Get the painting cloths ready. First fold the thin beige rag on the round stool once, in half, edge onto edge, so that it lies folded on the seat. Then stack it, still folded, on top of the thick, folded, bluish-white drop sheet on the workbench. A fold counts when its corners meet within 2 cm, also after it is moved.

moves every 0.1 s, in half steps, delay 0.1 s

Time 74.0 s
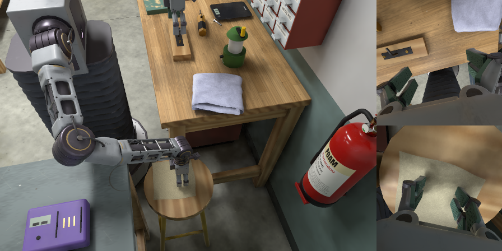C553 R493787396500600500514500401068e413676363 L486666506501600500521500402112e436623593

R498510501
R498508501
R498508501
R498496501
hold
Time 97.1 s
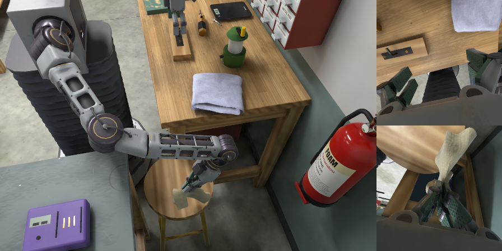C553 R501748364447581474539496408002e434676375 L486666506500600500521500402112e436623593

hold
R496496502
hold
hold
hold
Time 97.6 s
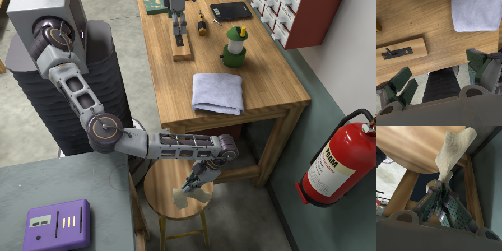C553 R501748364447581474539496408002e434676375 L486666506501600500521500402112e436623593

hold
hold
R494506507501500497500
R493520512502502495500
R488536517504504489500
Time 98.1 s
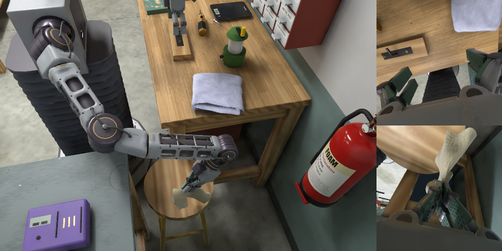C553 R501751365448582475538496408002e433677374 L486666506501600500521500402112e436623593

R484542518506504484500
R480534514508502474500
R478518506512502468500
R477508502512502464500
R476508500512502464500
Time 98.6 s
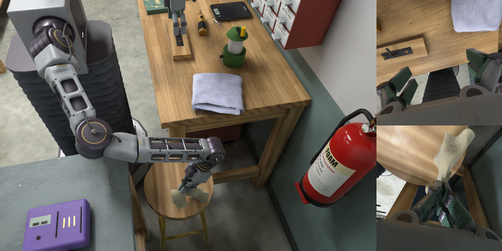C553 R496759368467593482535495406002e421671365 L486666506500600500521500402112e436623593

R476506500512500464500
R476506500514500465500
R477506502514500465500
R477506502514500463500
R476508505512500464500
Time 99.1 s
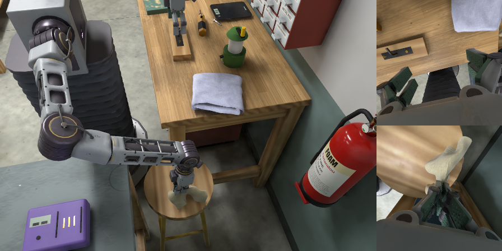C553 R491762368495600492533494406002e408649356 L486666506500600500521500402112e436623593

R476510509510502469500
R469524523504506480500
R463538535495510494500
R464546546492512502500
R468546550491514504500
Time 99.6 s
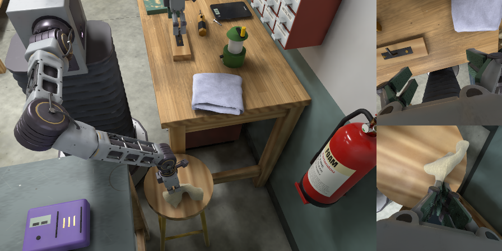C553 R484769374512599494527491404002e407644356 L486666506501600500521500402112e436623593

R473546557494516505500
R479542558496518506500
R480542560497520508500
R482540557497518508500
R484532547499514507500
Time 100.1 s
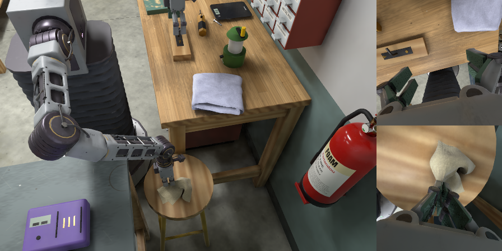C553 R478781388504599488512488402002e409660358 L486666506501600500521500402112e436623593

R490518531500510504500
R494508516
hold
hold
hold
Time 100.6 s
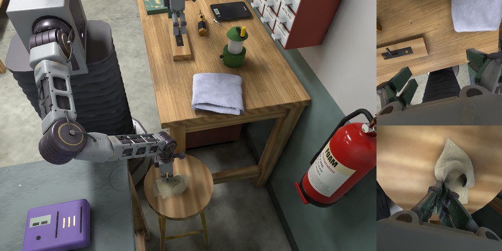C553 R477785394501599488507488401003e410665359 L486666506501600500521500402112e436623593

hold
R496498500500500500511
R496496500500500500527
R497494499
R497486499502500499521
R498472501
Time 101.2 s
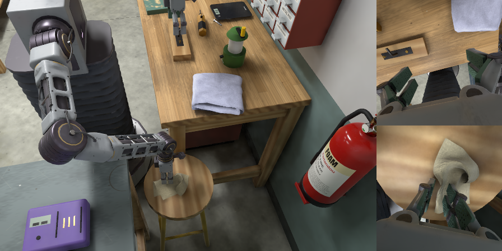C553 R477785394501599488507488401035e410664358 L486666506500600500521500402112e436623593

R500456500504500500507
R513444499506500499500
R530440493507500501504
R553444491507500501500
R569448488509500500504
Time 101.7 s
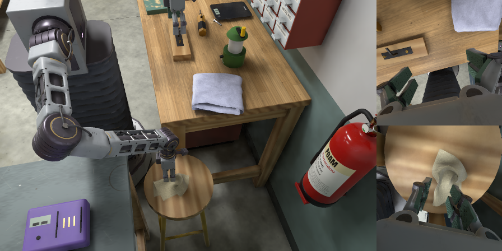C553 R483772392500600493507493400045e410656357 L486666506501600500521500402112e436623593

R576452487509500500500
R571454487509500500500
R553464491507500501500
R532474494
R514486498
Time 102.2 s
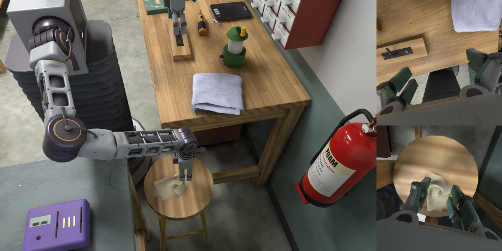C553 R499763389500600500507500400049e413661359 L486666506500600500521500402112e436623593

hold
R498496501
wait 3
R498496501
Re508500503
hold
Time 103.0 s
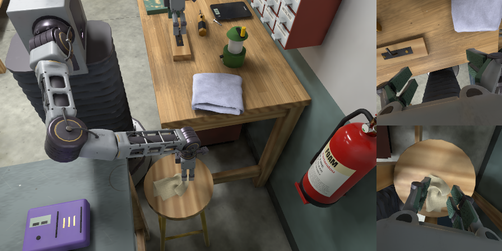C553 R499762389500600500507500400049e413661359 L486666506501600500521500402112e436623593

hold
hold
R495498498500504500500
R493498494500510500500
R488502488500520500500
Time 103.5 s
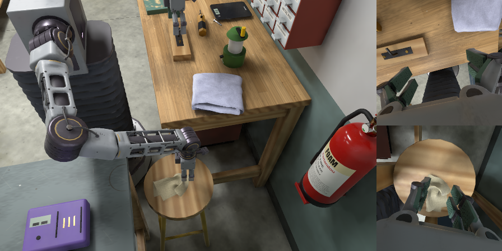C553 R499763388500600500502500400049e413660359 L486666506501600500521500402112e436623593

R482504484500528500500
R478506482499534498500
R476506478499536498500
R477506480500538500500
R476506478500538500500
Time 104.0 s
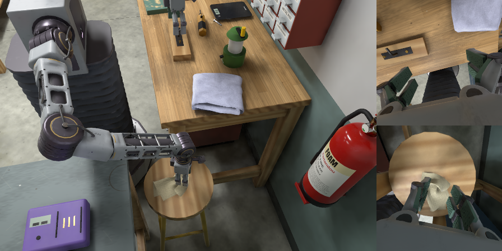C553 R494765383500600500474500403049e411656357 L486666506501600500521500402112e436623593

R475508479500538500497
R476508478500538500500
R476506478500538500500
R477506480499538498500
R476506478499538498500
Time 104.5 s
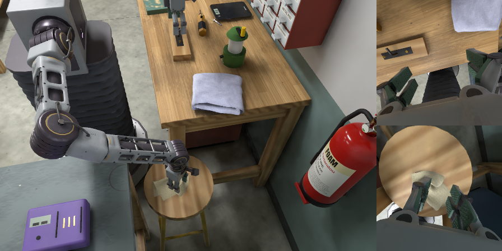C553 R488768377500600500440500420046e409651356 L486666506500600500521500402112e436623593

R475508479500538500500
R476506478500538500500
R477506480500536500500
R479508483500534500500
R482512484500532500500
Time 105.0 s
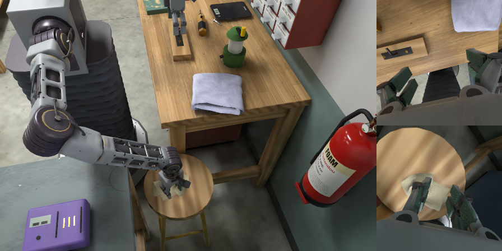C553 R483771372500600500417500444046e407648356 L486666506501600500521500402112e436623593

R482522486500522500500
R481532487
R483534492500502500500
R487528495
R493516499
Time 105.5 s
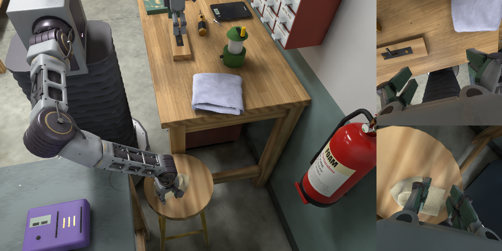C553 R479779369500600501413500450046e408651356 L486666506501600500521500402112e436623593

hold
hold
hold
R498506501499504498500
R499516503499508498500
R497524504500508500500
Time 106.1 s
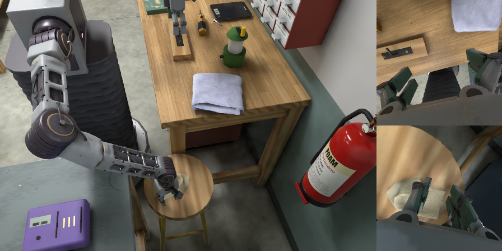C553 R479782369500600500412500452046e408653356 L486666506501600500521500402112e436623593

R499522503500508500505
R502518504
R504512505
R504504503
hold
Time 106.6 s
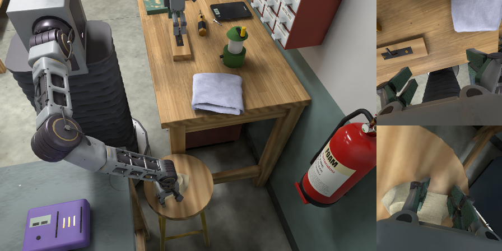C553 R480787369500600500411500455051e409658357 L486666506501600500521500402112e436623593

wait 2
R498500501
R498506501
R498510501
R498508501
R496496502
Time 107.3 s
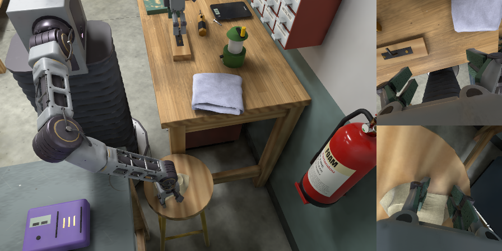C553 R480788369501600501411501455051e409659357 L486666506501600500521500402112e436623593

hold
hold
hold
hold
hold
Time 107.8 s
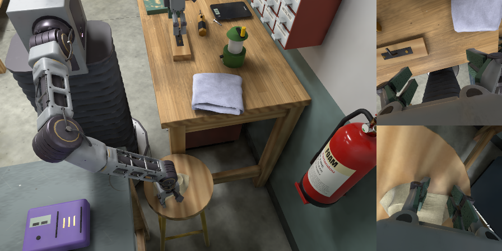C553 R480788370500600500411500455051e409659357 L486666506501600500521500402112e436623593

hold
R498498501
R497500499498500501490
R497500499498500501490
R499500498500500500490
hold
R498500496
R496502497498500501490
R498502496498500501490
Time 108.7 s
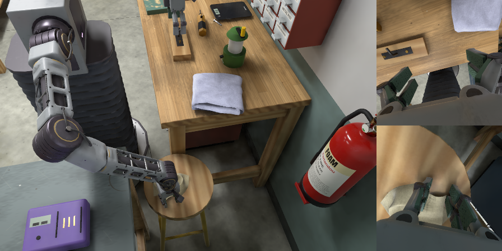C553 R481788369501600501411501455041e409659357 L486666506501600500521500402112e436623593

R498502496498500501490
R496502497498500501490
R496502497498500501490
R496502497498500501490
R496500497498500501490
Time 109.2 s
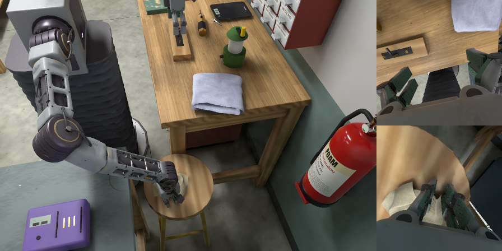C553 R481788368501600501410501455016e409659357 L486666506501600500521500402112e436623593

R496500497498500501492
R496500497498500501494
hold
hold
R498498501
hold
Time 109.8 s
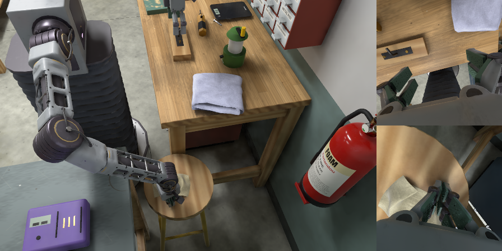C553 R481788368500600500410500455003e409659357 L486666506501600500521500402112e436623593

R498494501
R496484502
R495474504
R497464508
R497458512500498500500
R500446520500490500500
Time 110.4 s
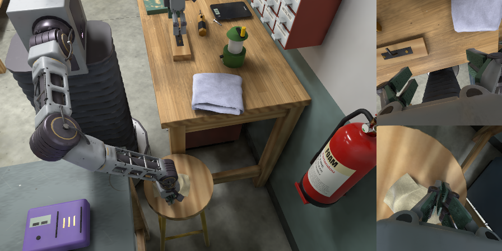C553 R480782369500600500411500455003e408654356 L486666506500600500521500402112e436623593

R503438530500480500500
R506430537500470500500
R506426541500466500500
R506422546501466502500
R506422546501466502500
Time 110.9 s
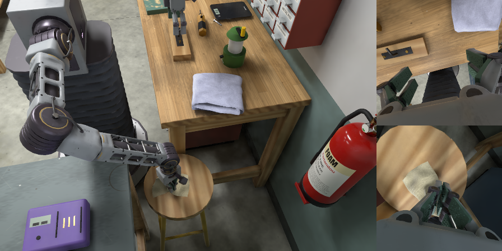C553 R482763380500600500426500432003e406643356 L486666506500600500521500402112e436623593

R509420547500464500500
R508424545500464500500
R509430542500466500500
R508434540501464502500
R507438539501464502500
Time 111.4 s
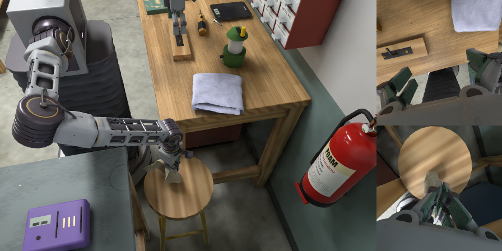C553 R484747390500600500449500414003e405637356 L486666506500600500521500402112e436623593

R509438538500464500500
R507438539500462500500
R507436539500462500500
R509438538501464502500
R509438538501464502500
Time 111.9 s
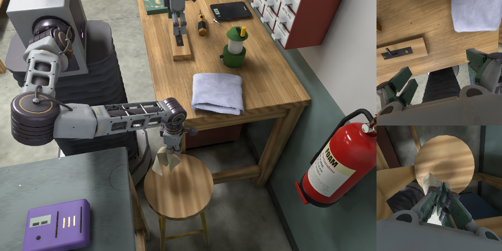C553 R487730400500600500484500401003e404635356 L486666506501600500521500402112e436623593

R509440538500464500500
R508444536500468500500
R505456529500474500500
R500470520500482500500
R498484510
